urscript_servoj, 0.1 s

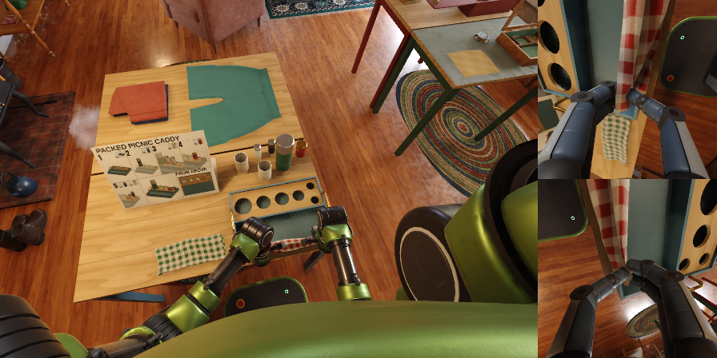R joints 9 -26 104 -2 -99 -6, 283 -250 876, 33 -1 -94, 94 -4 33, 0, tips 0 -6 143, 12 7 145, -12 6 146. L joints -50 -7 90 15 -97 48, 293 -26 876, 32 -1 -95, -95 4 -32, 0, tips 0 6 143, 12 -7 145, -12 -7 145. Torso joints 828. Base. Camera 91 -15 1814, 45 -11 -89, -23 -97 0
servoj([0.1488, -0.4490, 1.8167, -0.0368, -1.7303, -0.1127]) # right
rq_move(255) # right
set_thumb([0.000, -0.006, 0.143]) # right
set_index([0.012, 0.007, 0.145]) # right
set_middle([-0.012, 0.006, 0.146]) # right
servoj([-0.8741, -0.1281, 1.5640, 0.2687, -1.6889, 0.8341]) # left
rq_move(255) # left
set_thumb([0.000, 0.006, 0.143]) # left
set_index([0.012, -0.007, 0.145]) # left
set_middle([-0.012, -0.007, 0.145]) # left
set_torso([0.828])
set_base([0.000, 0.000, 0.0000])

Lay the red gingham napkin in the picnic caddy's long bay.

servoj([0.1279, -0.2948, 1.6239, -0.0360, -1.7882, -0.0923]) # right
set_thumb([0.000, 0.003, 0.139]) # right
set_index([0.012, 0.000, 0.142]) # right
set_middle([-0.012, -0.004, 0.141]) # right
servoj([-0.7647, -0.0079, 1.3542, 0.3040, -1.6954, 0.7101]) # left
set_thumb([0.000, -0.003, 0.138]) # left
set_index([0.012, 0.001, 0.142]) # left
set_middle([-0.012, 0.001, 0.142]) # left
